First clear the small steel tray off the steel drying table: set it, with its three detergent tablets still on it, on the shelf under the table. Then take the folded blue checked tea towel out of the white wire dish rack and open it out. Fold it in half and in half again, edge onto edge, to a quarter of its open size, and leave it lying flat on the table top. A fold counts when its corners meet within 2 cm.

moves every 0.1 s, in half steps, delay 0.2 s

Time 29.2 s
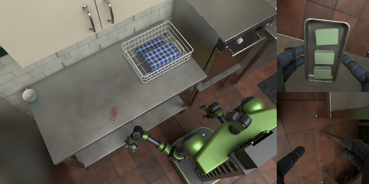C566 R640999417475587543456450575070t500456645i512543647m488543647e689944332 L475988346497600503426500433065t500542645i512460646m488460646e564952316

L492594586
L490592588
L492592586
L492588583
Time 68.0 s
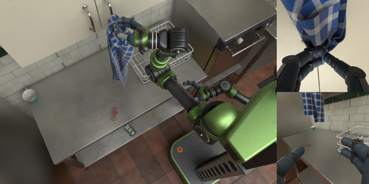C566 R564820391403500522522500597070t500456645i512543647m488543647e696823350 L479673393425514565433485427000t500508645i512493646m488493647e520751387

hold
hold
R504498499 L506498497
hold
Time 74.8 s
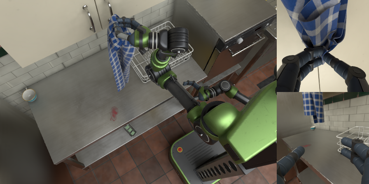C566 R565820391403500522522500597070t500456645i512543647m488543647e696823350 L479673393425514565433485427000t500508645i512493646m488493647e521751387

R416462465503504494500t500504500i500497500m500497500
R397458458t500509499i500493499m500493499
R387452453501504499500t500499500i500499500m500499500
R383452452501506501500t500499500 L503498497
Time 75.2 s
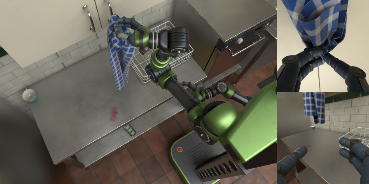C566 R555816387403503524524498597061t500461645i512539647m488539647e693825355 L479673393425514565433485427000t500508645i512493646m488493647e521751387

R386452452500508503500
R390454453499512504500
R407460459499514504500
R428468467499516504500
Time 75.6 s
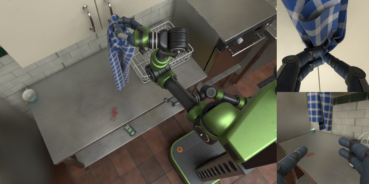C566 R535808380404502528528498596059t500462645i512538647m488538647e678828365 L479673394425514565433485427000t500508645i512493646m488493647e521750387

R459482478499512504500
R483490488
hold
R503498500
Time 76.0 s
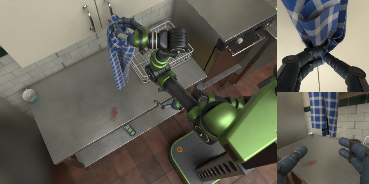C566 R523804375407500536536500593060t500461645i512538647m488538647e665829367 L479673393425514565433485427000t500508645i512493646m488493647e521750387

hold
hold
hold
hold
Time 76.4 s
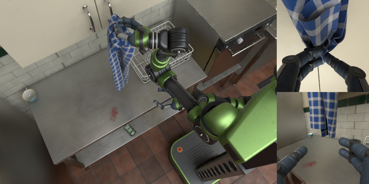C566 R523803375407500536536500593060t500461645i512538647m488538647e664829367 L479673393425514565433485427000t500508645i512493646m488493647e521750387

hold
hold
hold
L504498499
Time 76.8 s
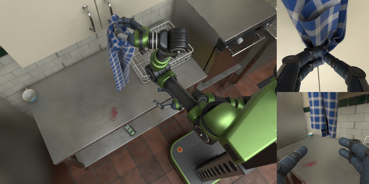C566 R523803375407500536536500593060t500461645i512538647m488538647e664829367 L479673393425514565433485427000t500508645i512493646m488493647e521750387

hold
hold
hold
hold
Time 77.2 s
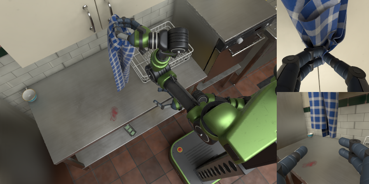C566 R523803375407500536536500593060t500461645i512538647m488538647e664829367 L479673393425514565433485427000t500508645i512493646m488493647e521750387

hold
hold
hold
hold
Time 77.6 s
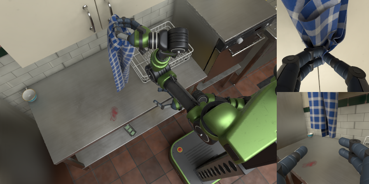C566 R523803375407500536536500593060t500461645i512538647m488538647e664829367 L479673393425514565433485427000t500508645i512493646m488493647e521750387

R497500500511508500500t500501500i500499500m500499500 L510498502
R493500501523516497500t500509499i500493499m500493499 L516498504
R486500503533520499500t500503500i500497500m500497500 L518498507
R482500504535522499500t500508499i500494499m500494499 L518498507
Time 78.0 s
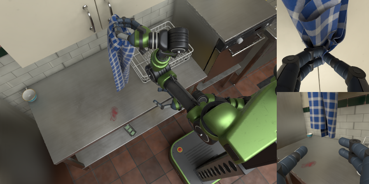C566 R523804375408499538538497592059t500462645i512538647m488538647e664829367 L479673394426514565433485427000t500508645i512493646m488493647e521750387

R480502505538522499500t500517496i500486498m500486498 L518498507
R479504507538522499500t500504500i500497500m500497500 L520498509
R479502507541520499500t500493502i500503501m500503501 L521498507
R479502507541520499500 L521498507
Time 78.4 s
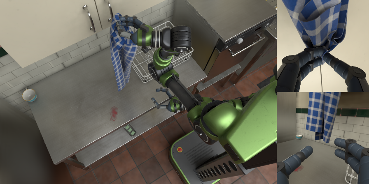C566 R519804376413491549550478584034t500476643i512527645m488527645e660828367 L482673395426514565433485427000t500508645i512493646m488493647e524751389

R479502507541520499500 L521498507
R479502507541520499500t500498500 L520498506
R479504507542520498500 L518498507
R477502508544518499500 L520498509
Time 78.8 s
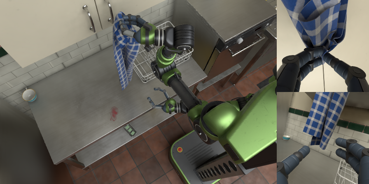C566 R515804378419478555559460570049t500466646i512532646m488532646e655828366 L485673397425514565433486427000t500508645i512493646m488493647e528751391

R479502507545518498500 L520498509
R479502510545518498500 L521498507
R480504508544520496500 L521498507
R479502510544520496500 L520498506
